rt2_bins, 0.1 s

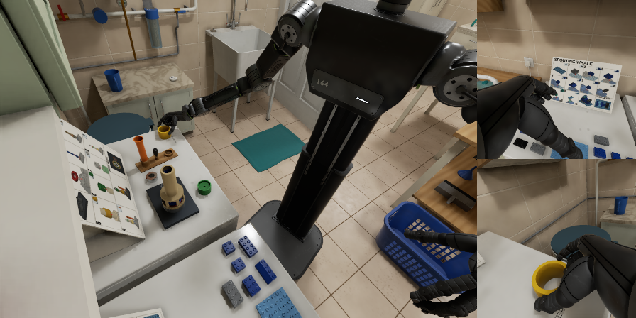R 321 -632 888, 78 5 -62, 6 -100 0, 45, tips 13 0 104, 13 78 105, 5 37 62, -8 34 55, -18 33 50. L 463 280 1257, 21 -61 -77, -94 -34 1, 81, tips 13 10 103, 18 -89 104, 3 -90 105, -11 -90 102, -24 -88 86. Base. Camera 750 148 1581, -56 -42 -71, -67 74 9

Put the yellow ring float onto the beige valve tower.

0 128 128 128 128 128 128 139 128 125 128 128 132 128 128 128 128 128 128 128 128 128 128 128 128 128 128 128 128 0 128 128 128 128 128 128 128 128 128 128 128 128 128 128 128 128 128 128
